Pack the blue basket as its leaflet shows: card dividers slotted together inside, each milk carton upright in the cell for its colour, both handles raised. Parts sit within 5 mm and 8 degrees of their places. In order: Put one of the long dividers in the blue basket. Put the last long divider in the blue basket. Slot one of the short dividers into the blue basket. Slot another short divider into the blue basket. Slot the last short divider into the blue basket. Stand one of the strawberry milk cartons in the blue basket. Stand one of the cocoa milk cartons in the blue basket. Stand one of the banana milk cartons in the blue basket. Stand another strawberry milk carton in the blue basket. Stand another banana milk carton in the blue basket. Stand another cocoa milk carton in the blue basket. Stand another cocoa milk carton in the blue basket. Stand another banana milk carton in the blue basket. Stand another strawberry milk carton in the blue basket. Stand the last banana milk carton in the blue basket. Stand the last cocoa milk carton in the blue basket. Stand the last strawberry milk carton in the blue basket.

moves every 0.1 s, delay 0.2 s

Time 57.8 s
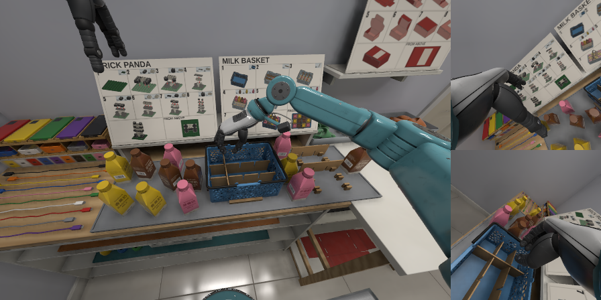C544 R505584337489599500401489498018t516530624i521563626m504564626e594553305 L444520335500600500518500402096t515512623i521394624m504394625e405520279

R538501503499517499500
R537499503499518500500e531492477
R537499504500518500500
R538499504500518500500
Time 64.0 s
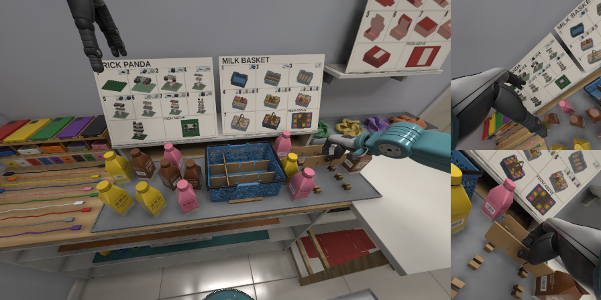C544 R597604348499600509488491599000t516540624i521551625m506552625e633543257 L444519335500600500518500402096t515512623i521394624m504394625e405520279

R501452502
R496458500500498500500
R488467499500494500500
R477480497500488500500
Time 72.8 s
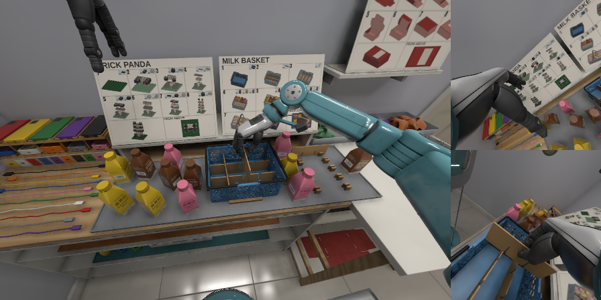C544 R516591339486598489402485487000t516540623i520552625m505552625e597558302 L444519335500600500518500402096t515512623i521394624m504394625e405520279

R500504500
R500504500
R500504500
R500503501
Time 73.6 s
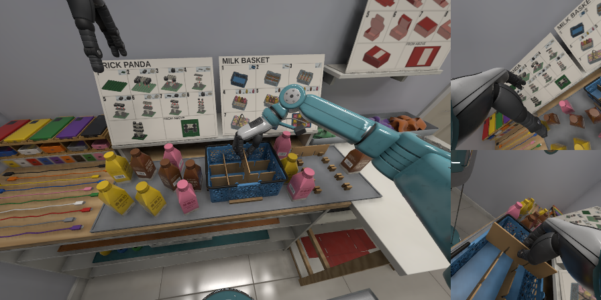C544 R516593339486598489402485487000t516540624i520552625m505552625e597559302 L444519335500600500518500402096t515512623i521394624m504394625e405520279

hold
hold
R500502500500499499500
R499504499
R499506499
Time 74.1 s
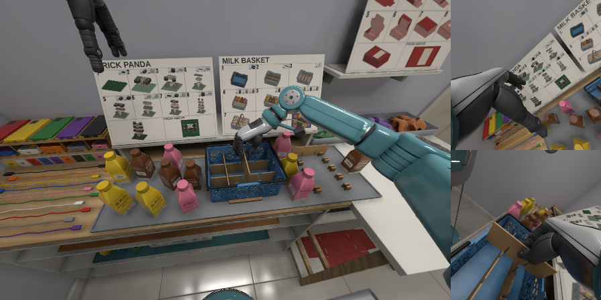C544 R516594339486598489402485487000t516540624i520552625m505552625e597559302 L444519335500600500518500402096t515512623i521394624m504394625e405520279

R500506499500499500500
R500506500
R500506501
R500507501
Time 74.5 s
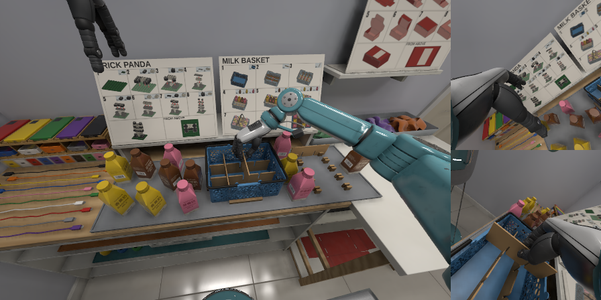C544 R516596339487599489402486485000t516540624i520552625m505552625e596560302 L444519335500600500518500402096t515512623i521394624m504394625e405520279

R501507501t505526488i499481491m499488494
R501507500
R500506499m501490495
R500504499m503495497
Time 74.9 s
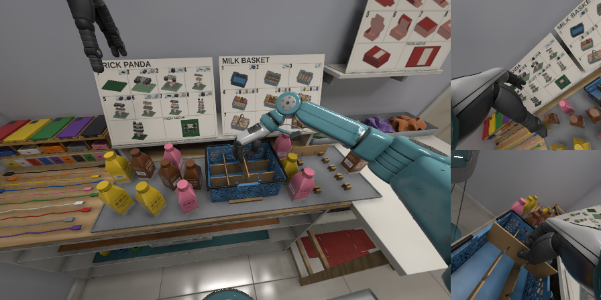C544 R516599339487599489402486485000t516540624i520552625m504551625e596561302 L444519335500600500518500402096t515512623i521394624m504394625e405520279

hold
Rm501491495
hold
hold
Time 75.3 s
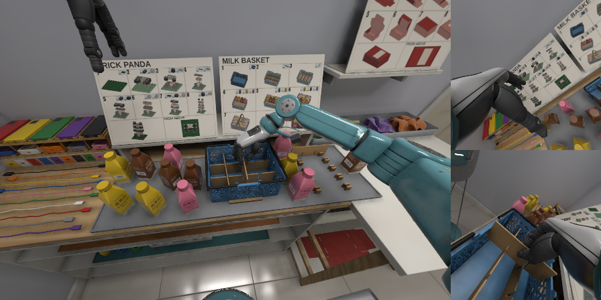C544 R516601339487599489402486485000t517540624i522552626m504551625e596562301 L444519335500600500518500402096t515512623i521394624m504394625e405520279

R500503500
R500506500
R500507500
R500506500
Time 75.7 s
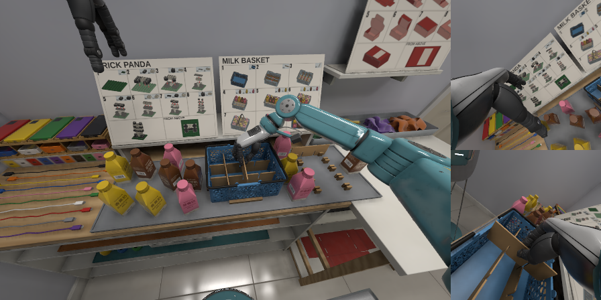C544 R516601339487599489402486485000t517540624i522552626m504551625e596562301 L444519335500600500518500402096t515512623i521394624m504394625e405520279

R499506500
R500506500
R500507500
R501506499e501499500
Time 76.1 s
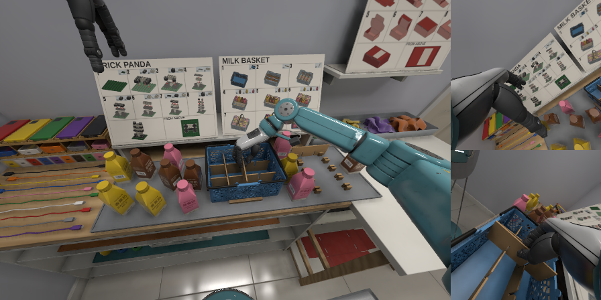C544 R516604339487599489402486485000t517540624i522552626m504551625e595564301 L444519335500600500518500402096t515512623i521394624m504394625e405520279

R500504499
hold
hold
hold
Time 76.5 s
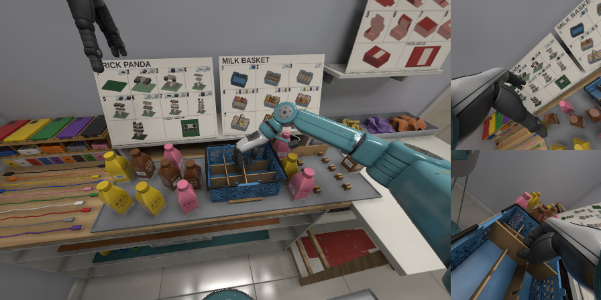C544 R516606338487599489402486485000t517540624i522552626m504551625e596564301 L444519335500600500518500402096t515512623i521394624m504394625e405520279

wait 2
R500501500500499500500
R499501500499498500500
R499502500499497500500
R499501500500497500500
R500501500500497500500
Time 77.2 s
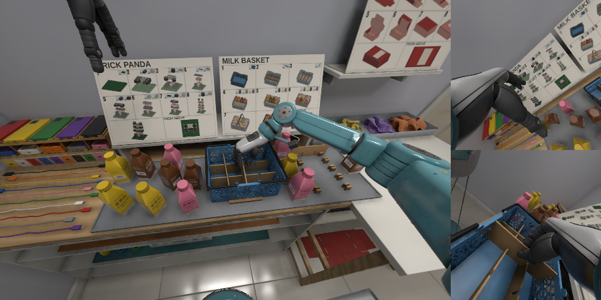C544 R516607339487598488402486484000t517540624i522552626m504551625e595564301 L444519335500600500518500402096t515512623i521394624m504394625e405520279

hold
R499500500500498501500t503525488i498481491m501490494
hold
hold
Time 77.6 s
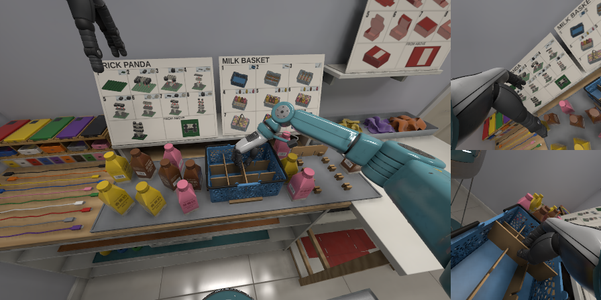C544 R516607339488598487403485480000t517540624i522552626m504551625e594564302 L444519335500600500518500402096t515512623i521394624m504394625e405520279

Ri499480490m501491495
hold
R501501500
R501502500t502526488i498481491
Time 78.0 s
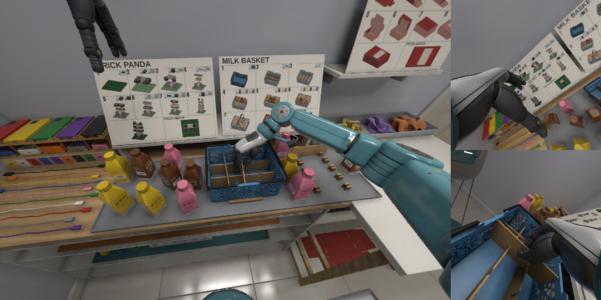C544 R516607338487598487404485479000t517540624i520552626m504550625e593565302 L444519335500600500518500402096t515512623i521394624m504394625e405520279

R502503499
hold
hold
Rt503525488i499479490m501491494
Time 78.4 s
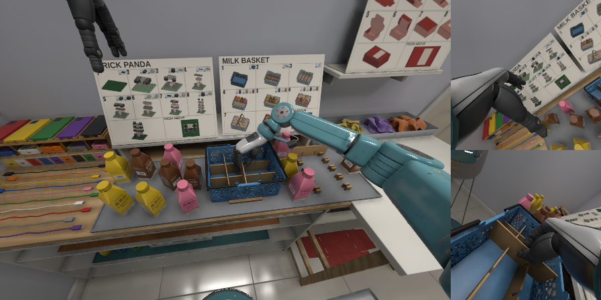C544 R516608338487598487403485479000t517540624i520552626m504551625e594565302 L444519335500600500518500402096t515512623i521394624m504394625e405520279

hold
hold
Rt501518492i498486494m500493496
Rt500506498i499496498m500498499
Rt500499500i500501500m500501500
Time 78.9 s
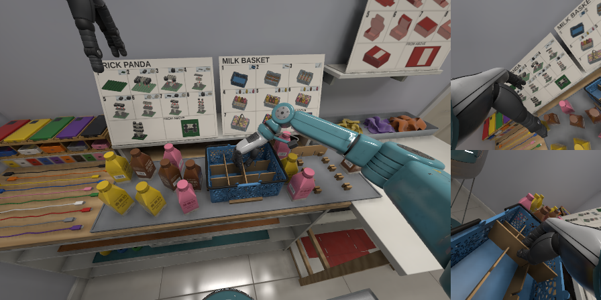C544 R516608338487598487403485479000t517540624i522552626m505551624e594565301 L444519335500600500518500402096t515512623i521394624m504394625e405520279

Rt500499500i500501500
Rt500498500i500502500m499502500
Rt500498500i500502500m499502500
Rt499495500i500509500m500507500
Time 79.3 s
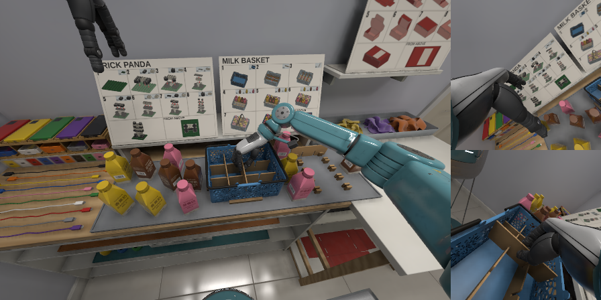C544 R516608338487598487403485479001t517538624i521554626m505552625e594565301 L444519335500600500518500402096t515512623i521394624m504394625e405520279

Rt499495500i500506499m500507500
Rt499497500
hold
Rm499501500
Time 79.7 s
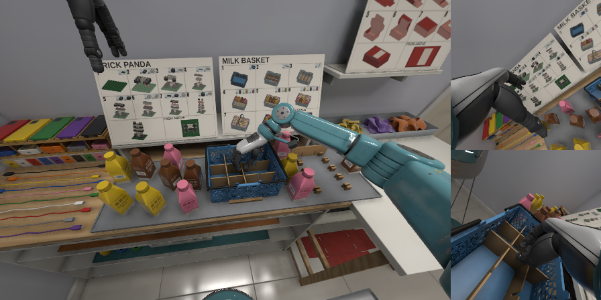C544 R516608338487598487403485479012t516533624i521561625m505559625e594565301 L444519335500600500518500402096t515512623i521394624m504394625e405520279

hold
Ri500499500
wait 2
R500494501t500497500i500503500m500503500
R500487501
R501478501
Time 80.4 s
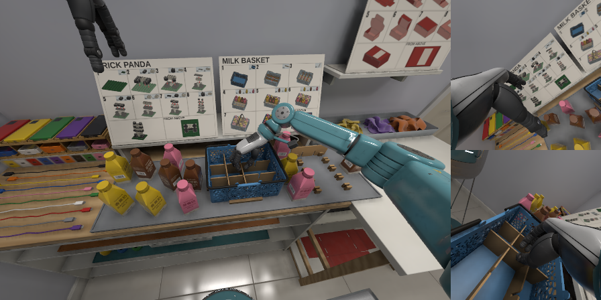C544 R516608338487598487403485479013t516533624i521560625m504561625e594565301 L444519335500600500518500402096t515512623i521394624m504394625e405520279

R502474501
R501472501
R499475500
R499480500
